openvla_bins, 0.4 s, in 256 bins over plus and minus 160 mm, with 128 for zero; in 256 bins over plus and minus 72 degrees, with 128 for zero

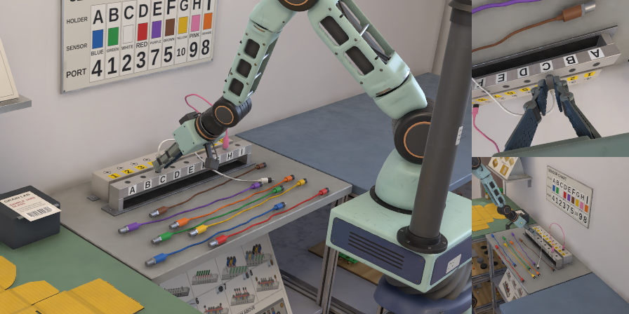R -171 12 1871, -58 42 70, -67 25 -70, 15. Base. Camera 855, 9 -92 -39

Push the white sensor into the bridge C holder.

128 128 128 128 128 128 0 128 128 128
